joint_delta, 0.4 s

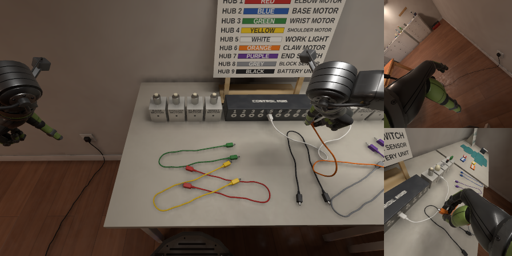R joints 108 62 -113 123 -118 102 -37, 436 -351 148, 19 3 -98, 15 -99 0, 5, tips 14 37 124, 25 58 126, 5 57 125, -10 43 56, -22 42 51. L joints 126 70 -133 121 -111 103 -44, 382 426 147, 3 0 -100, -1 -100 0, 96, tips 15 12 123, 23 -106 124, 6 -106 125, -10 -40 66, -21 -39 60. Torso joints 388. Base. Head 0 52. Camera 97 1 550, 62 0 -79, 0 -100 0

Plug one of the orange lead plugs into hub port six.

R425443483467486480559495t504527488i497486494m500488494r500499500l501499501 L501501500501500500500500t500500500i500500500r500500500l500500500 B500500500
